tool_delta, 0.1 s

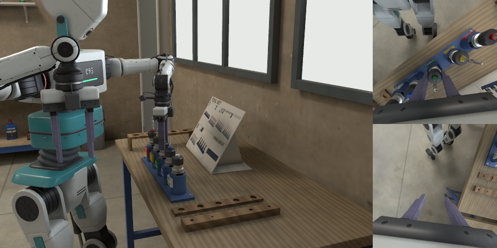R -279 286 855, 0 100 0, 91 0 42, 64. L -99 438 1427, 0 100 0, 17 0 99, 41. Base. Camera 580, 0 24 97, 100 1 0

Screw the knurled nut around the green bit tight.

R500500500 L499499501500500554490 B500500500
